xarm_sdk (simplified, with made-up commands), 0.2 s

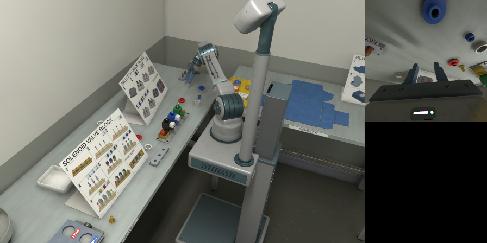R 497 -505 77, 33 38 -87, -75 66 0, 41. Base. Camera -263 1230 1148, 33 -73 -60, -91 -42 1
arm.set_servo_cartesian([497.3, -505.0, 77.3, 179.9, 29.8, -131.3])
arm.set_gripper_position(318)
base.move(0.0, 0.0, 0.0)

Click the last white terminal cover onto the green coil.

arm.set_servo_cartesian([498.0, -504.8, 77.3, 179.9, 29.8, -131.3])
base.move(18.2, 0.0, -0.1)
